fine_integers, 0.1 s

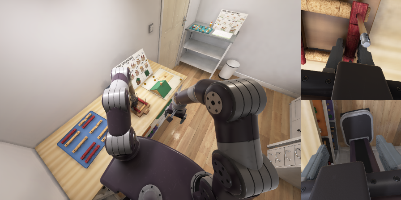R 349 34 250, 0 0 -100, 0 -100 0, 94. L 397 393 50, 0 0 -100, -99 17 0, 30. Base. Head 26 55. Camera 8 35 889, 52 25 -82, 44 -90 0
34898,3387,25047,31394,1,-28,9400,39682,39337,4992,-20200,24040,-62,3045,0,0,0,4584,9544

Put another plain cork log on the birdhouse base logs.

34879,3381,25050,31405,2,-12,9400,39661,39319,6260,-20203,24041,-54,3636,0,-5,2,4584,9544
